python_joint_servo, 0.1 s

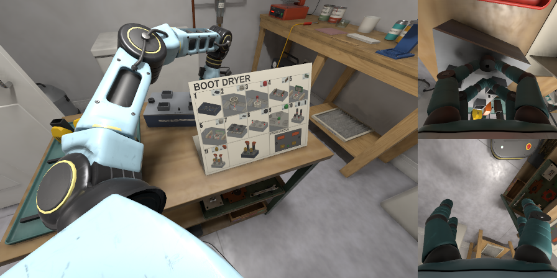R joints -11 131 26 119 -49 79 129, 381 -260 184, 0 0 -100, 0 100 0, 112, tips 19 -66 131, 19 66 131, -19 66 131, -19 -66 131. L joints -62 139 41 52 -61 95 -115, 526 451 100, -24 10 -97, -41 -91 1, 21, tips 18 18 131, 19 -19 131, -19 -6 129, -19 4 129. Torso joints 572. Base. Head 42 48. Camera 111 54 471, 49 45 -75, 67 -74 0
right.servo_j([-0.185, 2.293, 0.446, 2.083, -0.859, 1.382, 2.250])
right.gripper.move(0.112)
right.move_thumb(0.019, -0.066, 0.131)
right.move_index(0.019, 0.066, 0.131)
right.move_middle(-0.019, 0.066, 0.131)
right.move_ring(-0.019, -0.066, 0.131)
left.servo_j([-1.085, 2.427, 0.717, 0.910, -1.068, 1.658, -2.005])
left.gripper.move(0.021)
left.move_thumb(0.018, 0.018, 0.131)
left.move_index(0.019, -0.019, 0.131)
left.move_middle(-0.019, -0.006, 0.129)
left.move_ring(-0.019, 0.004, 0.129)
torso.move(0.572)
base.move(0.000, 0.000, 0.000)
head.move(0.734, 0.839)

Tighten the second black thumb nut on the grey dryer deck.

left.servo_j([-1.056, 2.412, 0.711, 0.976, -1.127, 1.617, -2.193])
left.gripper.move(0.006)
left.move_thumb(0.019, -0.001, 0.122)
left.move_index(0.020, 0.014, 0.113)
left.move_middle(-0.019, 0.019, 0.113)
left.move_ring(-0.019, -0.021, 0.112)
